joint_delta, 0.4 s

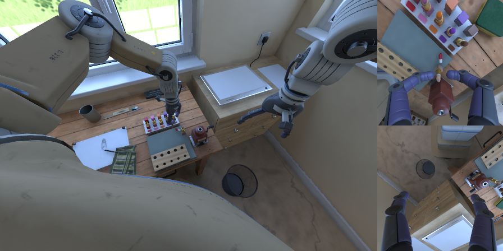R joints 109 11 -101 93 -82 18 81, 390 -124 297, 0 0 -100, 0 100 0, 126, tips 0 -74 146, 0 74 147. L joints 96 22 -127 88 -55 6 -24, 416 238 123, 0 0 -100, 100 -2 0, 22, tips 0 20 130, 0 -19 130. Torso joints 567. Base. Camera 84 27 672, 50 20 -84, 37 -93 0

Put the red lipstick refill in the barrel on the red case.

R496500498500502496500500 L447492505457515476419499t500500499i500500500 T503 B500500500
